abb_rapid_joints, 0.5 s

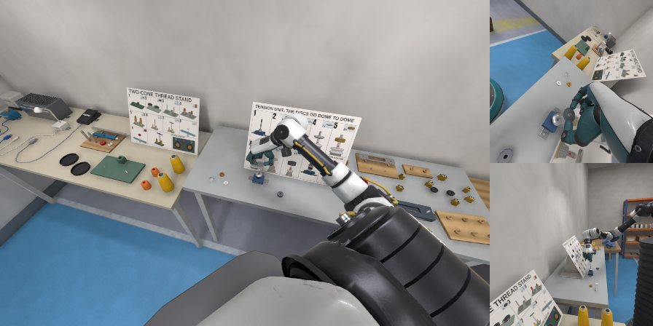R joints 5 47 108 70 -78 -33, 427 -345 111, -3 1 -100, 67 74 -1, 15, tips 16 22 108, 19 59 109, 7 45 63, -10 43 56, -22 41 51. Torso joints 440. Base. Head -32 50. Camera 57 -46 688, 54 -34 -77, -53 -85 0
MoveAbsJ [5.5,46.6,107.7,70.2,-77.7,-32.7], vmax, fine, tool0;
g_MoveTo 14.9;
Set_thumb [16.3,22.2,107.7];
Set_index [18.9,59.4,108.7];
Set_middle [6.7,44.7,62.5];
Set_ring [-9.9,43.1,55.6];
Set_little [-21.6,41.3,51.1];
Set_torso [439.6];
Set_base [0.0,0.0,0.0];
Set_head [-32.1,50.0];

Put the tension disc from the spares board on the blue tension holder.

MoveAbsJ [7.1,44.4,106.6,68.4,-79.8,-33.2], vmax, fine, tool0;
g_MoveTo 0.4;
Set_thumb [15.2,25.1,105.7];
Set_index [19.7,52.9,105.9];
Set_ring [-10.0,43.4,55.3];
Set_little [-21.1,40.9,51.1];
Set_base [-0.1,-0.1,0.0];
